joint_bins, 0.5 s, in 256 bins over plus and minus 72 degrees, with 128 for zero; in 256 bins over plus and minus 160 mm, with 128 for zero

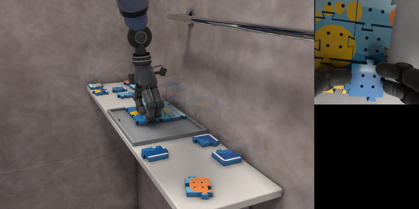R joints 113 28 -127 110 -63 6 -106, 733 -163 22, 6 -7 -100, 6 -99 8, 39, tips 0 -32 159, 15 22 157, -15 36 162. Torso joints 581. Base. Camera 393 -1073 403, 36 87 -33, 92 -38 0

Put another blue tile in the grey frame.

129 128 129 128 127 129 128 80 128 116 132 128 132 128 128 144 138 128 128 128 128
